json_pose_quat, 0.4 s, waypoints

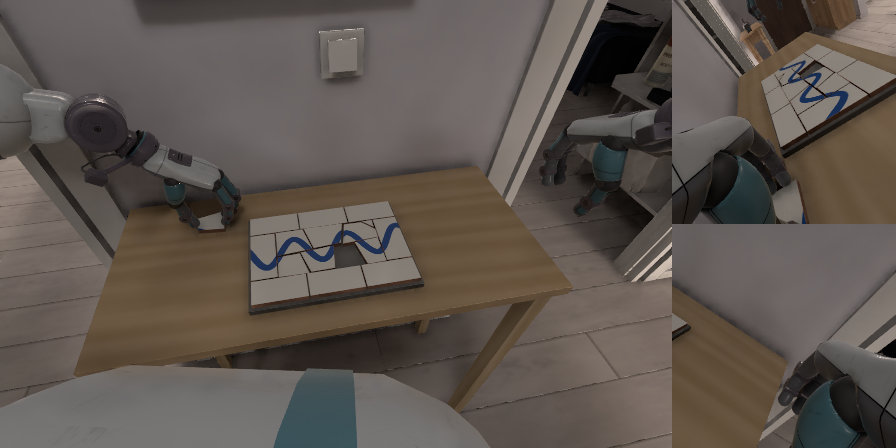R 614 -575 147, 1 0 -100, 98 21 1, 56, tips 21 20 153, 30 96 155, 6 96 155. L 652 81 27, 0 0 -100, -26 97 0, 42, tips 22 -27 154, 30 -89 155, 6 -89 155. Camera 153 -208 525, 70 4 -71, 4 -100 -1
{"right": {"position": [0.614, -0.575, 0.147], "rotation": [0.004, 0.627, 0.779, 0.001], "gripper": 0.056, "thumb": [0.021, 0.020, 0.153], "index": [0.030, 0.096, 0.155], "middle": [0.006, 0.096, 0.155]}, "left": {"position": [0.652, 0.081, 0.027], "rotation": [0.000, 0.132, -0.991, -0.001], "gripper": 0.042, "thumb": [0.022, -0.027, 0.154], "index": [0.030, -0.089, 0.155], "middle": [0.006, -0.089, 0.155]}}

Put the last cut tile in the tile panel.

{"right": {"position": [0.614, -0.575, 0.148], "thumb": [0.021, 0.019, 0.153]}, "left": {"position": [0.652, 0.082, 0.026], "rotation": [0.001, 0.132, -0.991, -0.002], "gripper": 0.020, "thumb": [0.022, -0.036, 0.152], "index": [0.030, -0.084, 0.154], "middle": [0.006, -0.086, 0.154]}}
